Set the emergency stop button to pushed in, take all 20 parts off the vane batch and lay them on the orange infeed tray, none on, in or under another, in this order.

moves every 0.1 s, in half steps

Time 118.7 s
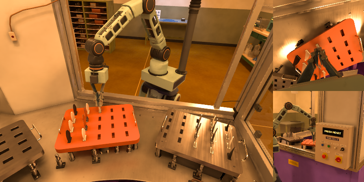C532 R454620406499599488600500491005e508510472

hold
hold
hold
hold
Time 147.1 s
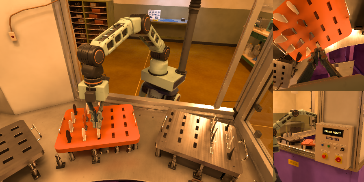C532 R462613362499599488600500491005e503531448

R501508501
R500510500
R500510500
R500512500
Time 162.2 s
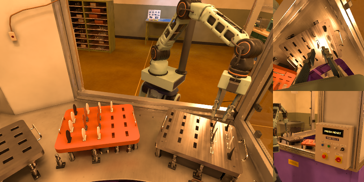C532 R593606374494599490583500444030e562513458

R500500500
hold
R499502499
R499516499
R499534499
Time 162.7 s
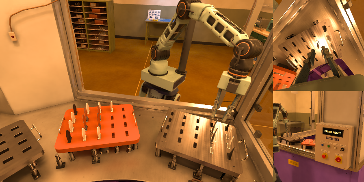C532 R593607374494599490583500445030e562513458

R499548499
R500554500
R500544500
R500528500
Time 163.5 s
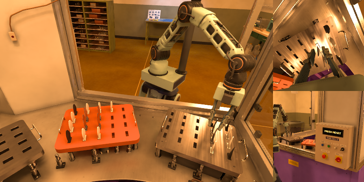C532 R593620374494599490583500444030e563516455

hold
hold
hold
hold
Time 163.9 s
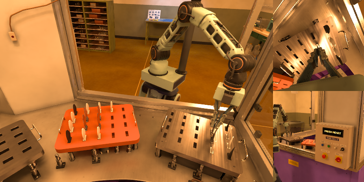C532 R593620374494599490583500444006e563516455

hold
hold
hold
R500478500
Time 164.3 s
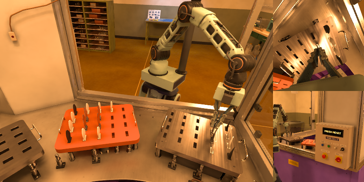C532 R593620374494599490583500444006e563516455

R500454500
R494430503
R480418505500498500500
R449434509501494501500
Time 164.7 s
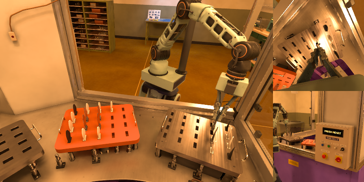C532 R591606374494599490584499445006e561512459

R419462512501490501500
R403486515500486500500
R400496518500486500500
R399500519501486501500
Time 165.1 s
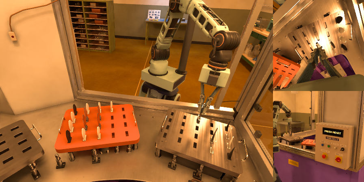C532 R574601377495599489588499452006e551506466

R399502516501486501500
R399500516500486500500
R400500518500486500500
R400500518501488501500
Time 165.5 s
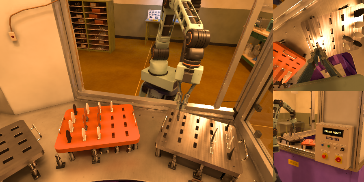C532 R551601380496599488592499462006e543502472

R397502518501488501500
R399500516500486500500
R399500516500486500500
R402500517501486501500
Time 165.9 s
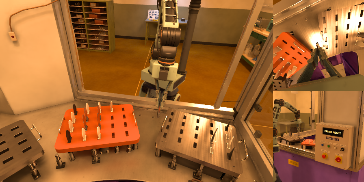C532 R529601384497599488596499472006e537501475

R400502518501486501500
R399500516501486501500
R399500516500486500500
R399502516500488500500
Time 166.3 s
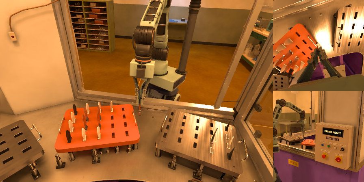C532 R504602388499599488599499484006e530502475

R399502516500488503500
R402506517500486503500
R404514517500486500500
R414528513500488500500
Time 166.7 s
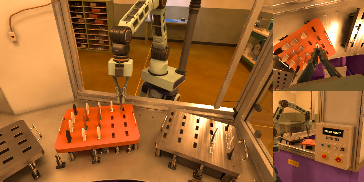C532 R484603392499599488600500493006e522504473

R433540512500492500500
R463538507499496501500
R486530502
R499516501
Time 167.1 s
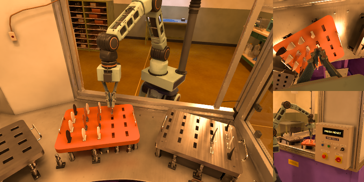C532 R472611394500599488600499498006e516507470

R500504500
hold
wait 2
R501500501
R501502501
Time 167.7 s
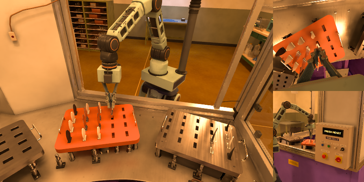C532 R472612394500599488600500498006e516507470

R503506500
R501510499
R500512500
R499512501
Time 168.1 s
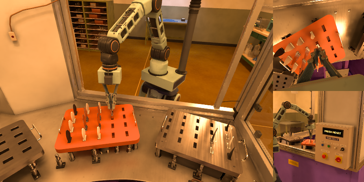C532 R472614394500599488600500498006e516508470

R500512500
R500512500
R500510500
R500510500
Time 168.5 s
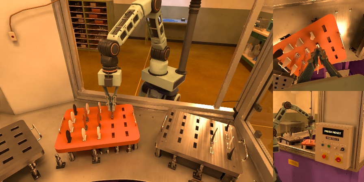C532 R472617394500599488600500498006e515508469

R500510500
R500510500
R500508500
R500506500500500500524
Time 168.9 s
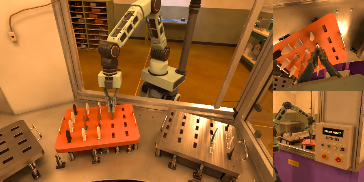C532 R472619394500599488600500498006e515509468

hold
hold
hold
hold
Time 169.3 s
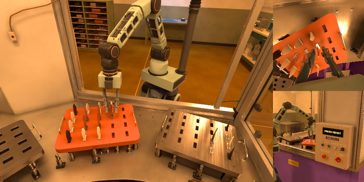C532 R472619394500599488600500498030e515509468

hold
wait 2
R500478500
R503454500
R511428498
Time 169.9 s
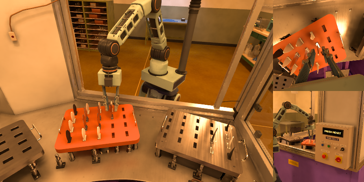C532 R472614394500599488600500498030e516508470

R527418494501502499500
R557440483501508499500
R585470474500512500500
R601490471500514500500
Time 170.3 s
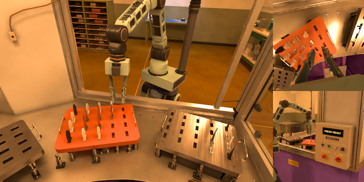C532 R484602390499599488600500493030e523504473

R603498471500516500500
R601502471500516500500
R601502471500514500500
R602500472500514500500
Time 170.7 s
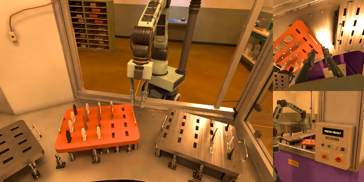C532 R507601384497599488598500481030e531503473

R602500472500514500500
R602500469500514500500
R602500469501514499500
R602500472500514497500
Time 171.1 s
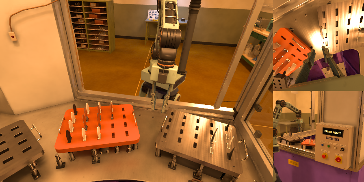C532 R529601378496599489595501470030e538504469

R603500471499514499500
R601500471500514500500
R602502469500514500500
R602502469499516499500
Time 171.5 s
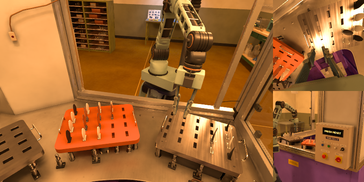C532 R552601371495599490592501460030e545508463

R603500471499516499500
R601500471499514501500
R599502472499512501500
R595508473499512499500e552534469
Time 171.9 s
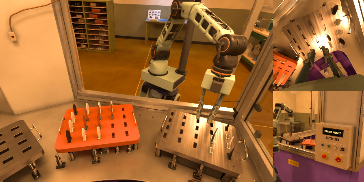C532 R575602365493599490586501450030e555514455

R582514477499512499500
R554520486499508499500
R527522491
R507512496
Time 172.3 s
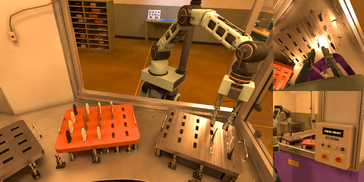C532 R587606361493599490583500444030e563520450

R501504499
hold
hold
R500516500
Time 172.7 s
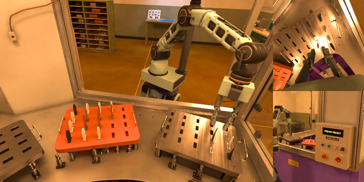C532 R588606361494599490583500444030e563520450

R500534500
R499550499
R499554499
R500544500
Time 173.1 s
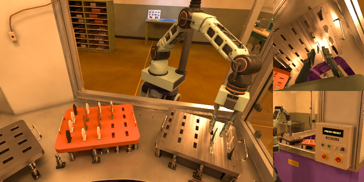C532 R588617361493599490583500444030e563522448

R500528500
R500512500
hold
hold
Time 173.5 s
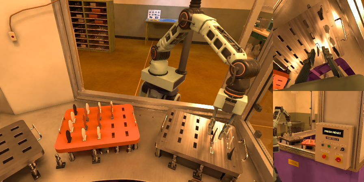C532 R588620361494599490583500444030e564523447

R500500500500500500470
hold
hold
hold
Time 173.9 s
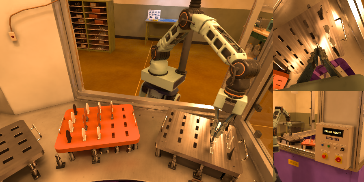C532 R588620361493599490583500444006e564523447

hold
hold
hold
hold
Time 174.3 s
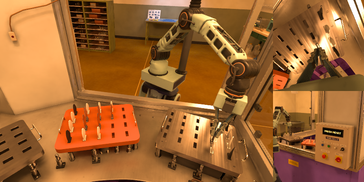C532 R588620361494599490583500444006e564523447

R499478501
R499454501
R491428502
R479418503500498500500
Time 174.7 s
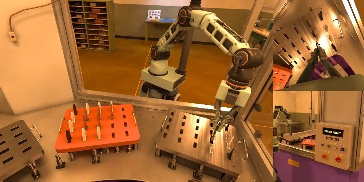C532 R587611361494599490583500445006e562520449

R446434509500492500500
R416464514501488501500
R399488516503486500500
R399498516501486499500
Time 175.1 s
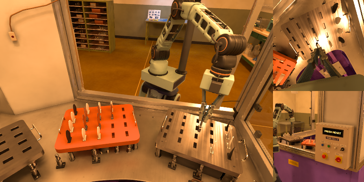C532 R568601364495599490588500453006e554513455

R396500516500484500500
R394500518500484500500
R397500518501486501500
R397500518501486501500
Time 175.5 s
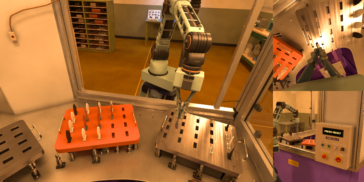C532 R545601368496599489593500463006e544509460

R399500516501484501500
R399500516500484500500
R394502518500486500500
R396500516501486501500
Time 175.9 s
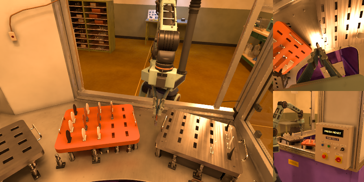C532 R522602372497599488597499474006e535507464

R396500516501486501500
R396502516500484500500
R397500518499484501500
R397500518499486501500
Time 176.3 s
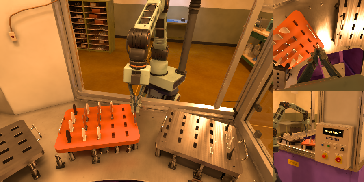C532 R499602376498599488599500486006e527508465

R399506516500486500500
R400514515501486501500
R413528514501488501500
R430540512500490500500
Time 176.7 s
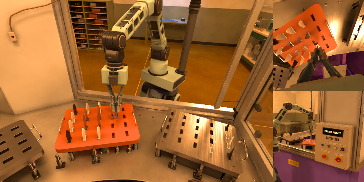C532 R478606379500599489600500496006e517511463

R459540505499494501500
R483532502
R499516501
R500504500
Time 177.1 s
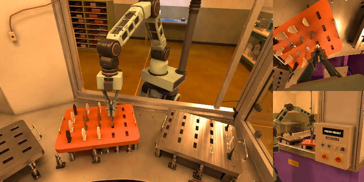C532 R475612379499599488600500498006e514513462

hold
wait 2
R501500501
R504502502
R503506500
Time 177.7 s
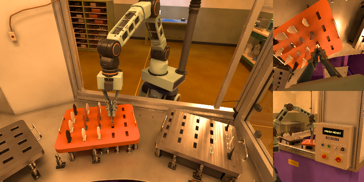C532 R475612379499599488600500498006e514513462

R501510499
R500512500
R500512500
R500510500
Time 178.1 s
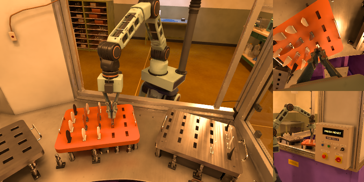C532 R475615379499599488600500498006e513514461

R500510500
R500510503
R500512503
R500512500
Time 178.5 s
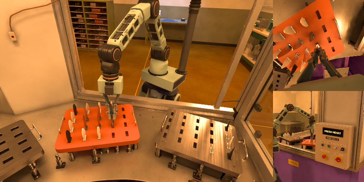C532 R475618380499599488600500498006e513514461

R499510499
R500508500
R500506500500498500524
hold
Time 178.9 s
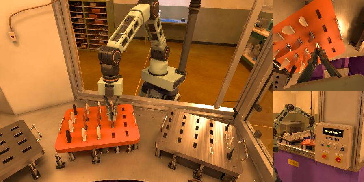C532 R475619379500599488600500499010e513515460

hold
hold
hold
hold
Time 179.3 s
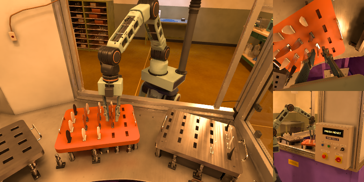C532 R475619379500599488600500499030e513515460

hold
hold
R500478500
R503452500
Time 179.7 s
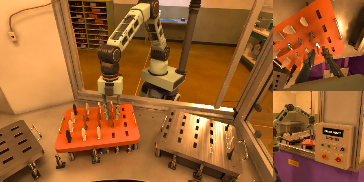C532 R475618379500599488600500499030e513515460

R513428496500504500500
R530422492500506500500
R562444482500510500500
R592476473500516500500
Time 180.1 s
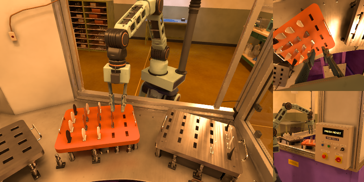C532 R482603377499599487600500494030e518510464

R603500471500518500500
R606506468500518500500
R605506470500518500500
R606508468500518500500
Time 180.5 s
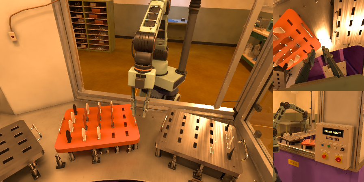C532 R505603371497599488598500480030e528509461

R605508470500518500500
R603506471499518499500
R603506471499518499500
R605506470497518500500
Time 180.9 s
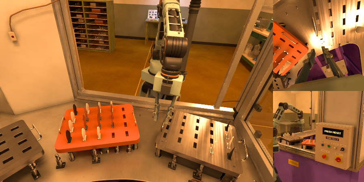C532 R528605364496599488594500466030e537511457

R605508470499518501500
R602506469500518500500
R603506471499518499500
R606506468499518499500
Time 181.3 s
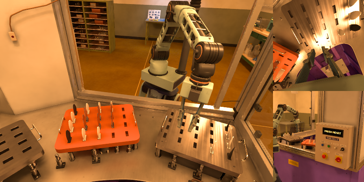C532 R552606358493599489588500453030e547516451

R605506470497516500500
R603510471497516500500
R596514472500516500500
R583518476500514500500
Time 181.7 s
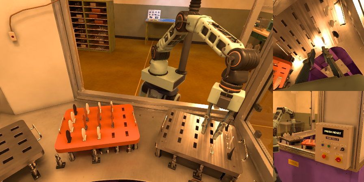C532 R576609350491599490581501441030e559525443

R557524483499510499500
R530524492
R510514496499502499500
hold
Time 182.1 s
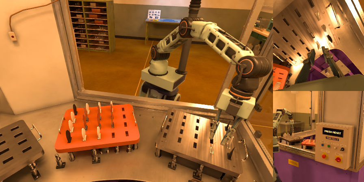C532 R583613349491599490579500438030e564531440

hold
hold
R497518500
R497538500
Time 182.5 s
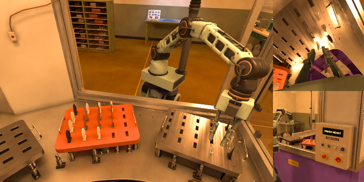C532 R582615349492599489579500438030e563531440

R499540501
R500530500
R500514500
hold
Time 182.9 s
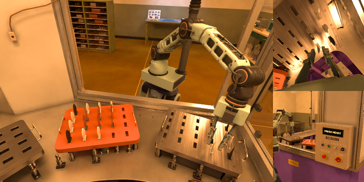C532 R582621349492599489579500438030e564532439

R500500500
R500500500500500500470
hold
hold
hold
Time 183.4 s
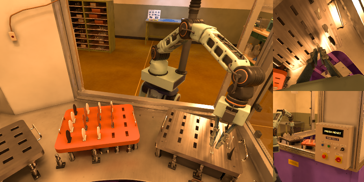C532 R582621349492599489579500438006e564532439

hold
hold
hold
hold
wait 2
